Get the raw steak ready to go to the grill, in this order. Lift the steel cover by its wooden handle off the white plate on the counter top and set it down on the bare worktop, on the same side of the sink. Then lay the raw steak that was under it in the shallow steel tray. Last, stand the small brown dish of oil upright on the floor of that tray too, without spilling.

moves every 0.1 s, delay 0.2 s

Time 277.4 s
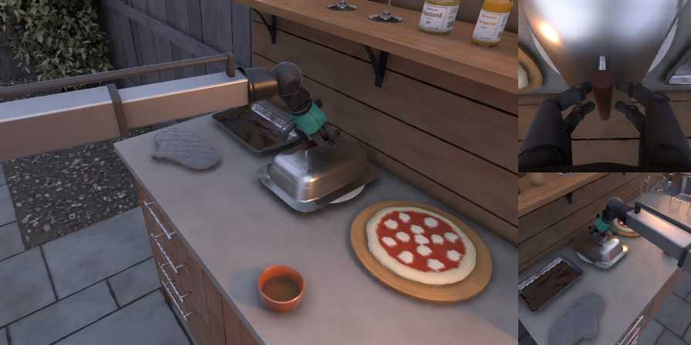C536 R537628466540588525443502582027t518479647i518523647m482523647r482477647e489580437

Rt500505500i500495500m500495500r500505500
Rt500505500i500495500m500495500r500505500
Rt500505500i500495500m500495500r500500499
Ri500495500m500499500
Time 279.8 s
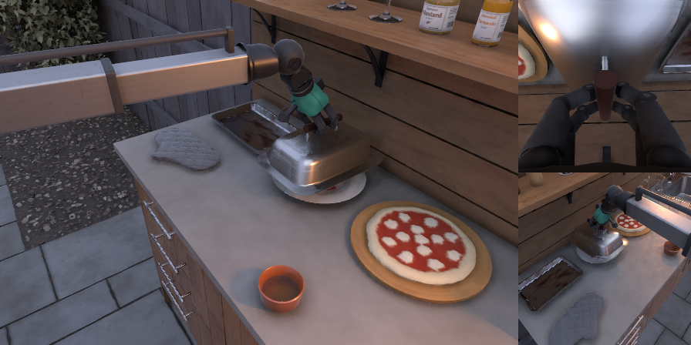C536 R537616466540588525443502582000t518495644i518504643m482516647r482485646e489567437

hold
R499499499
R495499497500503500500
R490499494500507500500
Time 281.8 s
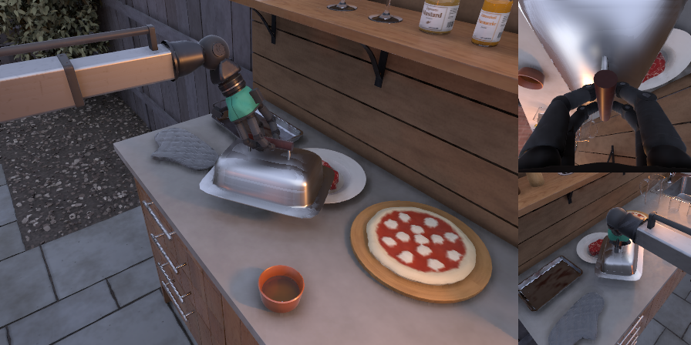C536 R500616444542588480540502592000t519495644i518504643m482516646r482485646e450567442

R476499486499519500500
R476500486500519500500
R477500487500517500500
R479500488500516500500
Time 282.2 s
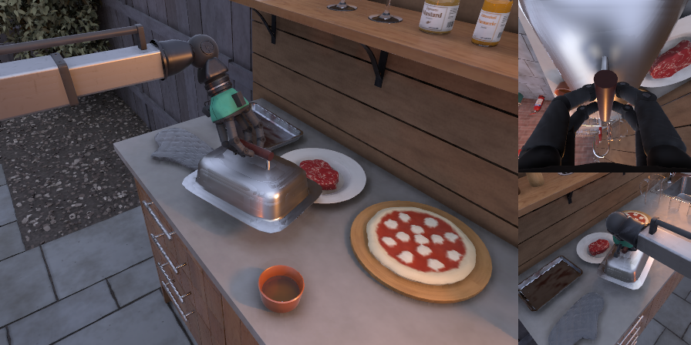C536 R490616437535588468565502576000t519495644i518504643m482516646r482485646e444567443

R483500491500513500500
R487500493500510500500
R492500496499506500500
hold
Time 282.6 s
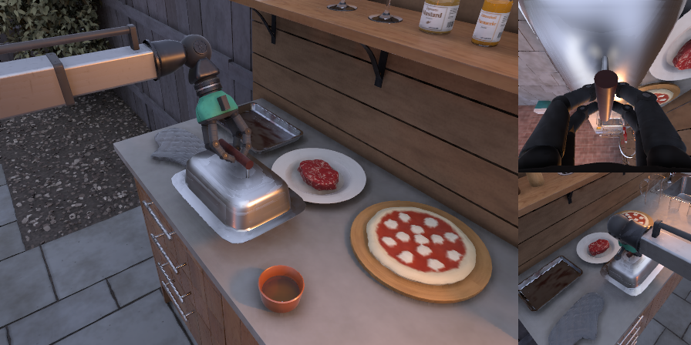C536 R481616432527588462580502560000t519495644i518504643m482516646r482485646e441567442

hold
R500499500
hold
R500502500e500504500
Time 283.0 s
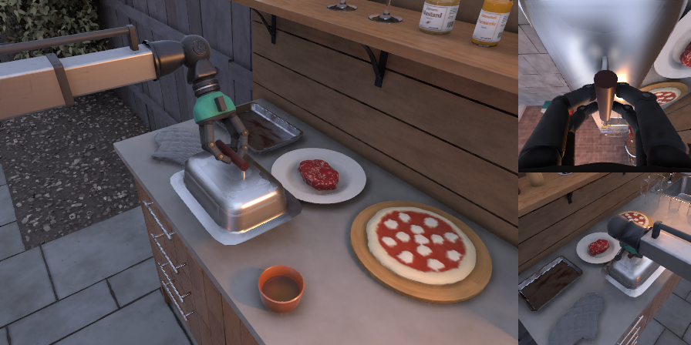C536 R480616431525588460582502557000t519495644i518504643m482516646r482485646e440568443

R500509500e500511500
R500518500e500517499
R499525500e501522498
R499528500e501522497
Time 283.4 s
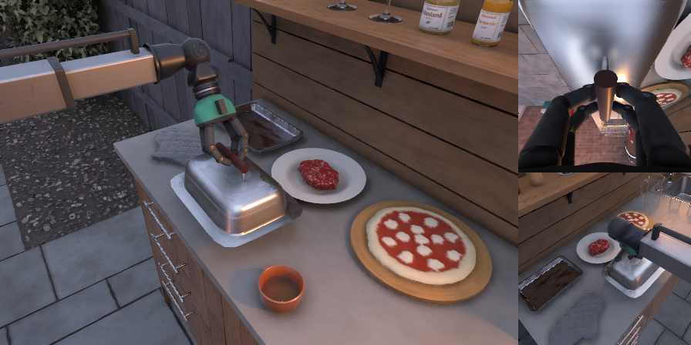C536 R480619431525588460582502557000t519495644i518504643m482516646r482485646e440569443

R499526500e501522498
R500525500e501522499
R500522500e499521501
R499515500e498518503
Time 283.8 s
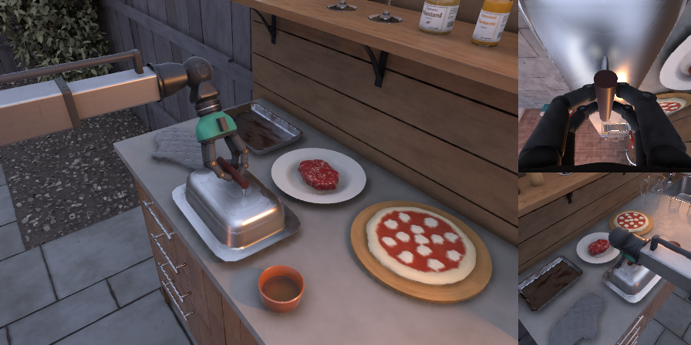C536 R480630431525589461582502557000t519495644i518504643m482516646r482485646e440579442

Re499508501
hold
Rt500519489m500462478r500536479
hold
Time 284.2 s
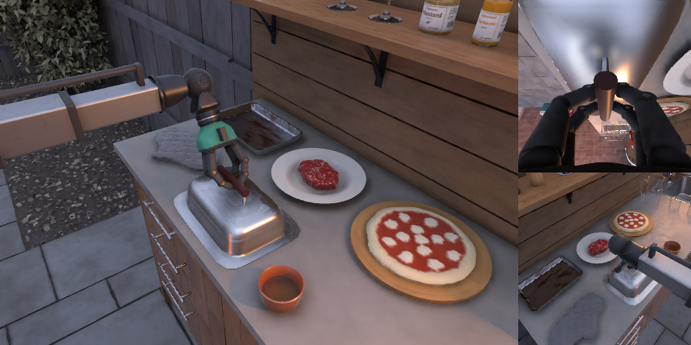C536 R480635431526588460582502557000t519495644i518504643m482516646r482485646e440587443

hold
R500501500t500512494i500484491m500476489r500523489
Rt500502499i500497499m500495499r500504499
Rt500499500i500501500m500501500r500499500
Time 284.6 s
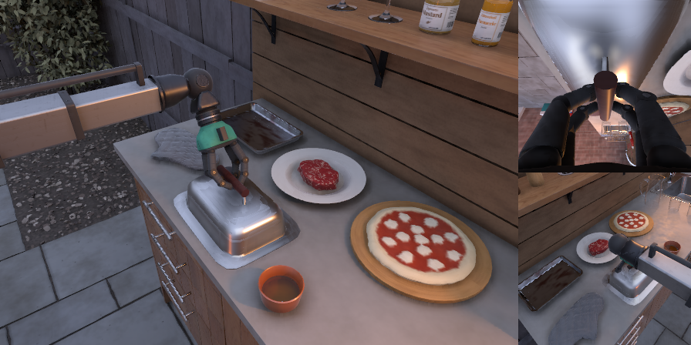C536 R480635431525588460582502557000t519495644i518504643m482516646r482485646e440586442

Rt500498500i500502500m500502500r500498500
Rt500497500i500503500m500503500r500497500
Rt500492500i500508501m500505500r500494500
Rt500482501i500518502m500514499r500486500
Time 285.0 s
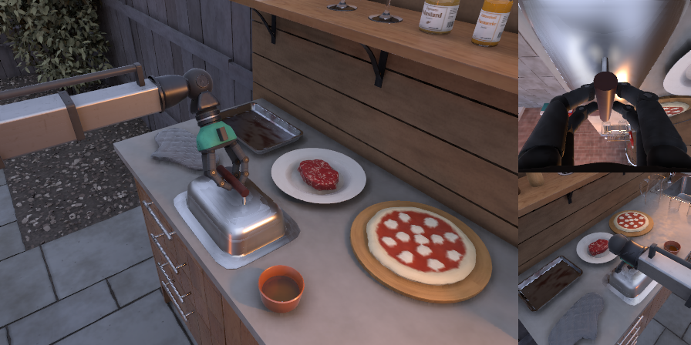C536 R480635431526588460582502557000t519492644i518507643m482518647r482482646e440587443

Rt500475502i500526503m500520500r500479500
Rt500471502i500531502m500525500r500474500
Rt500471501i500531501m500527500r500473500
Rt500474500i500530500m500526499r500473500
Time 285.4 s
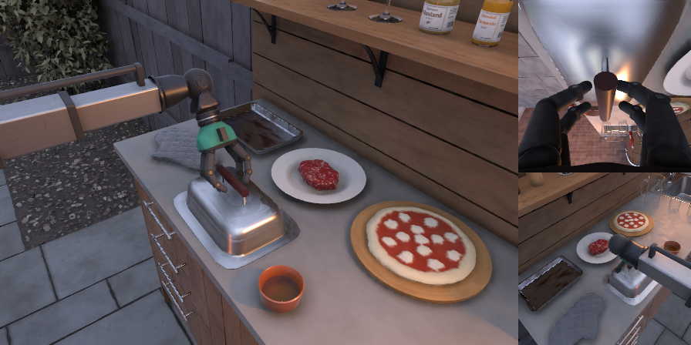C536 R480635431526588460582502557031t519475646i518522645m482530647r482470647e440587443

Rt500482500m500516500r500484500
Rm500508499r500493499
Rm500502500
hold
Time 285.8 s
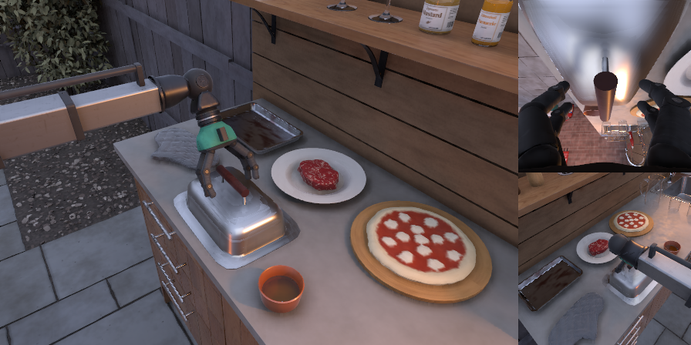C536 R480635431526588460582502557104t519440647i518560647m482561647r482438647e440587443

hold
hold
hold
R500499503
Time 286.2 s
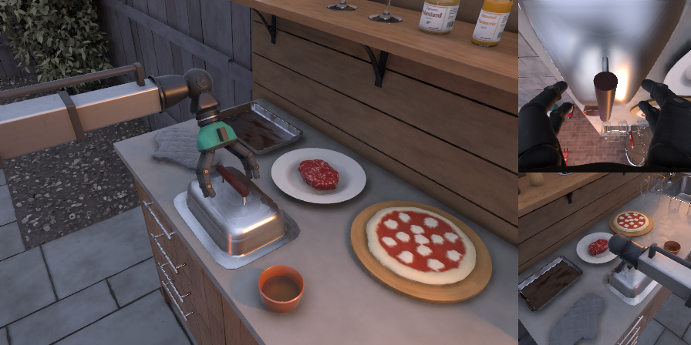C536 R480635431526588460582502557107t519438647i518562647m482562647r482438646e440587443

R499496509497500498500
R497491516494500496500
R495487525491500494500
R496483531489500492500
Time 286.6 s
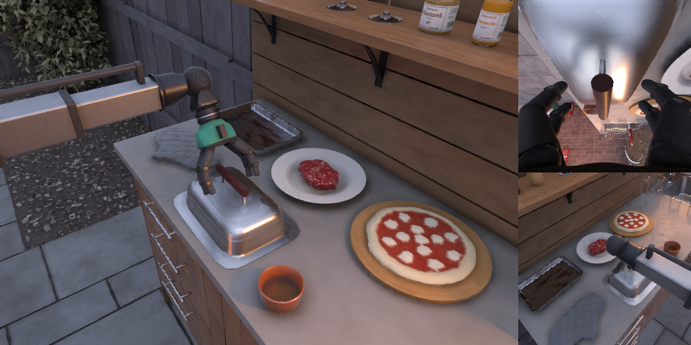C536 R480635433526587459582502557107t519438647i518562647m482562647r482438646e439587445

R499481536488500491500
R508484538491501492500
R523492538496502495500
R536502533502503498500
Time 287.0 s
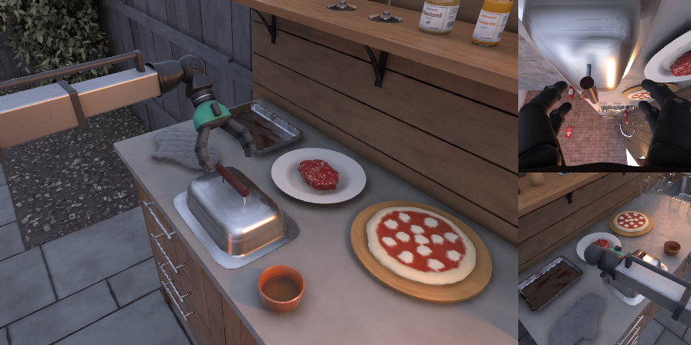C536 R478627446536576446582502557107t519438647i518562647m482562647r482438646e435586463

R544511525507503502500
R547516517510503504500
R548518513512503505500
R548517513513503505500
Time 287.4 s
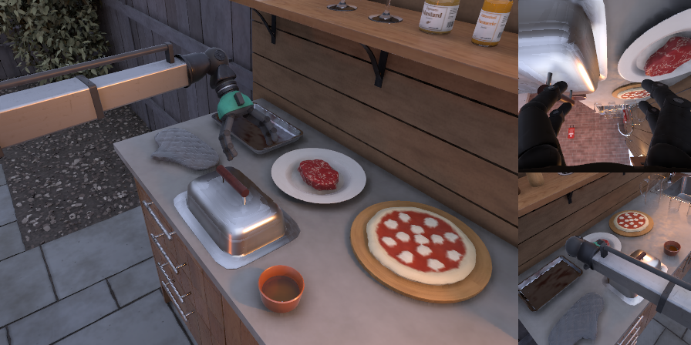C536 R495628461534578447585498553107t519438647i518562647m482562647r482438646e449586477

R547516512513503505500
R544515511513503506500
R539514508513503507500
R534513504513502507500
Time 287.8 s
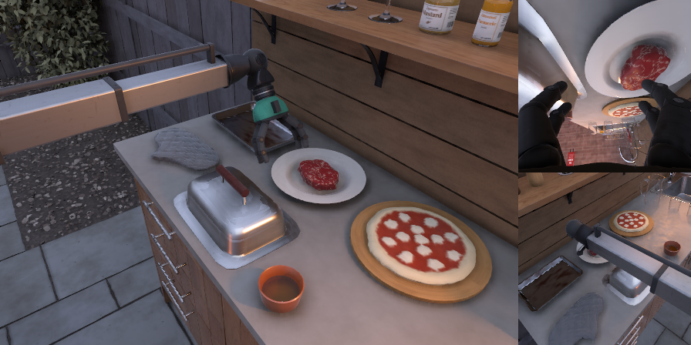C536 R516636466525589461588496548107t519438647i518562647m482562647r482438646e474587477

R529511502513501507500
R525510500512501508500
R521508498512501508500
R518507496512500508500
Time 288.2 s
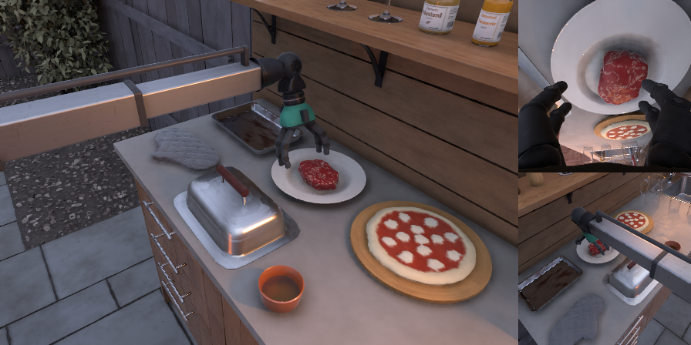C536 R530641468514597478590497544107t519438647i518562647m482562647r482438646e495587472

R515505495512500508500
R513504495511500507500
R510503496509500506500
R506501497506500504500
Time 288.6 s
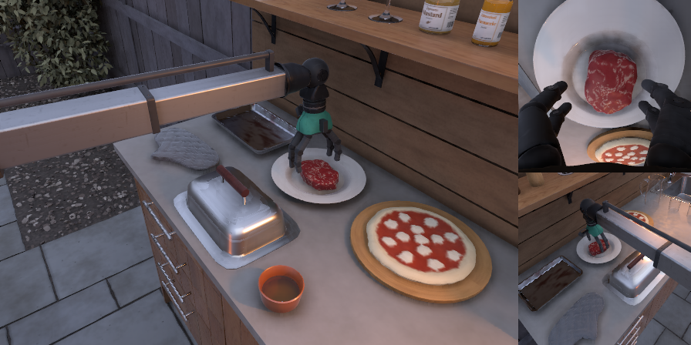C536 R538644467501600496590501543107t519438647i518562647m482562647r482438646e509586462

R505500498504500503500
R503500498503500502500
hold
hold
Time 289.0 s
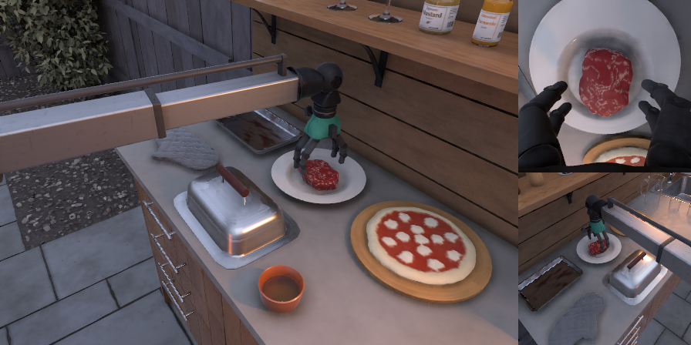C536 R541645465495600505590502543107t519438647i518562647m482562647r482438646e516587456

hold
hold
R500501501
R500507501e501507500
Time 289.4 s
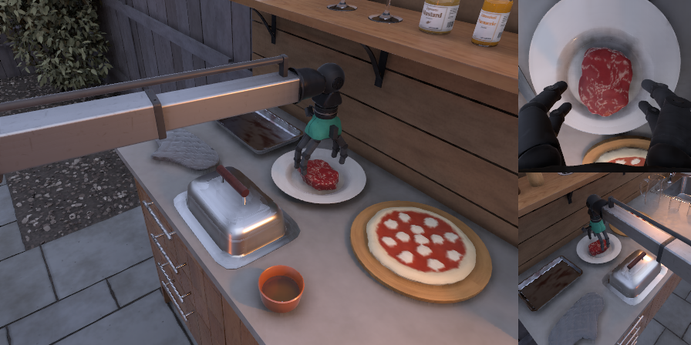C536 R541645465495600505590502543107t519438647i518562647m482562647r482438646e517587455

R500516500e501515500
R501522500e501521500
R501522500e501522500
R500518500e500518500
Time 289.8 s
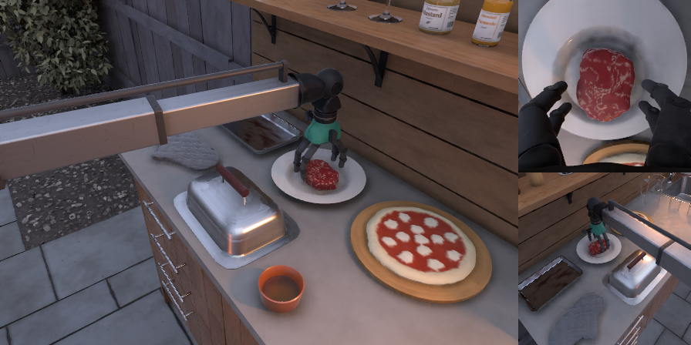C536 R541650465495600505590502543107t519438647i518562647m482562647r482438646e517590455

R499510500e500510500
hold
hold
hold
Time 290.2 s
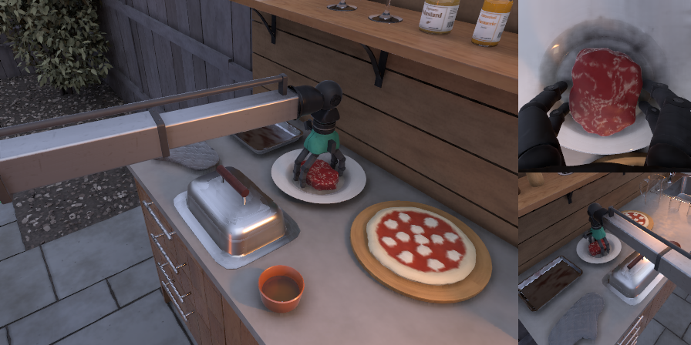C536 R541656465495600505590502543107t519438647i518562647m482562647r482438646e517598455

hold
Rt500510499i500490500m500491500r500510500
Rt500517501i500483502m500484502r500518502
Rt500517501i500483502m500484502r500517502
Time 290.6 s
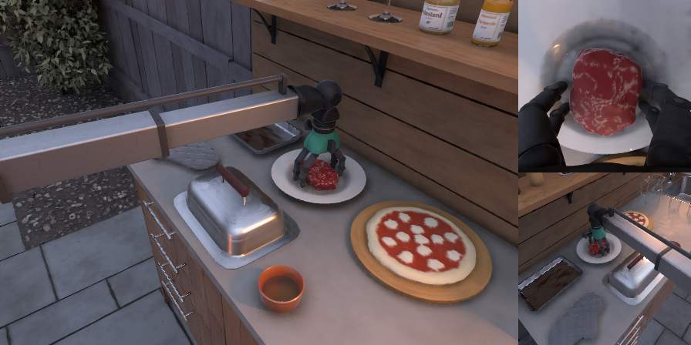C536 R541656465495600505590502543107t519438647i518561647m482562647r482438646e517597455

Rt500515499i500486500m500486500r500514500
Rm500487499r500511499
Rt500507499m500484500
Ri500491499m500482499
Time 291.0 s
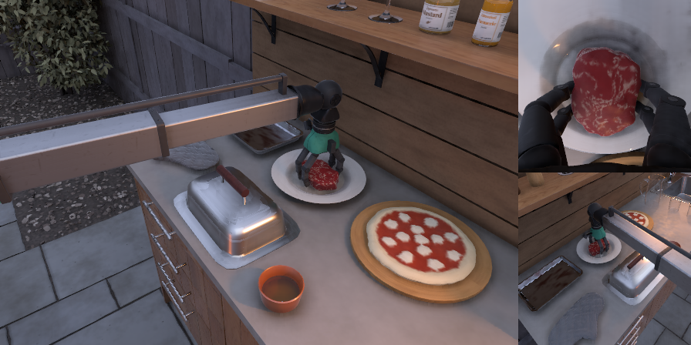C536 R541656465495600505590502543080t519454648i518550648m482550648r482451648e517597455

Rm500482499
Rm500482499
Rm500482498
hold
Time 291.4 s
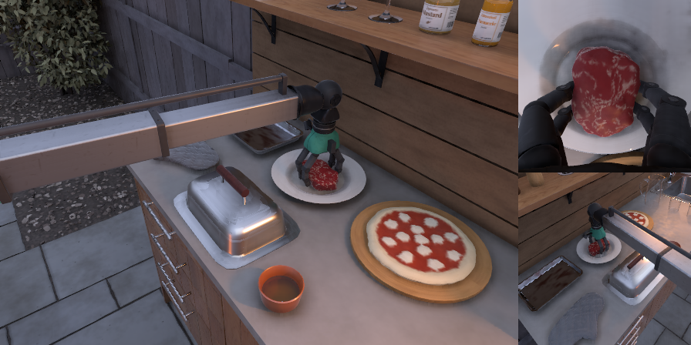C536 R541656465495600505590502543075t519455647i518547647m482543648r482453647e517597455

hold
hold
R500498500m500487498
R500491500m500489498e501491500
